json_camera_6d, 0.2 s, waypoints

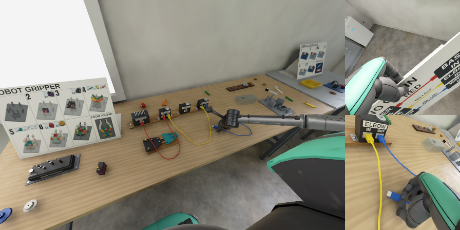R 266 83 703, -11 68 72, 56 -56 62, 0, tips 17 38 107, 19 51 108, 7 44 74, -10 40 66, -22 40 59. L -608 274 -89, 12 72 68, 99 -3 -15, 0, tips 13 -38 124, 17 -51 125, 4 -51 124, -13 -49 122, -27 -53 109. Base. Camera 534, 3 -72 -69
{"right": {"position": [0.266, 0.083, 0.703], "rotation": [-0.824, -0.471, 0.316, 0.555, -0.559, 0.615], "gripper": 0.000, "thumb": [0.017, 0.038, 0.107], "index": [0.019, 0.051, 0.108], "middle": [0.007, 0.044, 0.074], "ring": [-0.010, 0.040, 0.066], "little": [-0.022, 0.040, 0.059]}, "left": {"position": [-0.608, 0.274, -0.089], "rotation": [0.084, -0.689, 0.720, 0.989, -0.031, -0.146], "gripper": 0.000, "thumb": [0.013, -0.038, 0.124], "index": [0.017, -0.051, 0.125], "middle": [0.004, -0.051, 0.124], "ring": [-0.013, -0.049, 0.122], "little": [-0.027, -0.053, 0.109]}, "base": [0.000, 0.000, 0.000]}

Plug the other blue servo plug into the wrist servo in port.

{"right": {"position": [0.267, 0.084, 0.704], "rotation": [-0.824, -0.470, 0.318, 0.556, -0.558, 0.617], "gripper": 0.000, "thumb": [0.018, 0.045, 0.103], "index": [0.020, 0.045, 0.104], "middle": [0.007, 0.044, 0.069], "ring": [-0.010, 0.040, 0.061], "little": [-0.021, 0.040, 0.056]}, "left": {"position": [-0.607, 0.273, -0.089], "rotation": [0.090, -0.683, 0.725, 0.988, -0.028, -0.149], "gripper": 0.000, "thumb": [0.015, -0.058, 0.117], "index": [0.020, -0.035, 0.118], "middle": [0.004, -0.048, 0.123], "ring": [-0.012, -0.047, 0.121], "little": [-0.027, -0.053, 0.109]}, "base": [0.000, 0.000, 0.001]}
